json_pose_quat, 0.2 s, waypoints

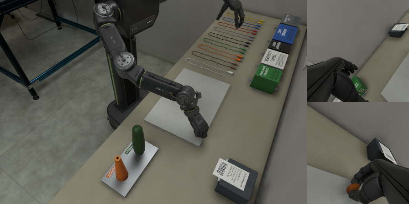R 729 -232 33, 1 5 -100, 99 -12 0, 13, tips 12 24 105, 20 48 106, 5 52 105, -8 34 55, -18 33 50. L 565 108 371, 0 0 -100, -100 0 0, 81, tips 13 10 103, 18 -89 104, 3 -90 105, -11 -90 102, -24 -88 86. Base. Camera 951 -752 828, -47 47 -75, 71 70 0
{"right": {"position": [0.729, -0.232, 0.033], "rotation": [0.017, -0.750, -0.661, -0.020], "gripper": 0.013, "thumb": [0.012, 0.024, 0.105], "index": [0.020, 0.048, 0.106], "middle": [0.005, 0.052, 0.105], "ring": [-0.008, 0.034, 0.055], "little": [-0.018, 0.033, 0.050]}, "left": {"position": [0.565, 0.108, 0.371], "rotation": [0.000, 0.708, -0.707, -0.001], "gripper": 0.081, "thumb": [0.013, 0.010, 0.103], "index": [0.018, -0.089, 0.104], "middle": [0.003, -0.090, 0.105], "ring": [-0.011, -0.090, 0.102], "little": [-0.024, -0.088, 0.086]}, "base": [0.000, 0.000, 0.000]}

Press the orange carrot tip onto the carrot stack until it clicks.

{"right": {"position": [0.729, -0.232, 0.032], "gripper": 0.000, "thumb": [0.014, 0.040, 0.100], "index": [0.019, 0.045, 0.104], "middle": [0.005, 0.044, 0.102], "ring": [-0.008, 0.034, 0.053], "little": [-0.017, 0.033, 0.048]}, "left": {"position": [0.566, 0.108, 0.371]}}
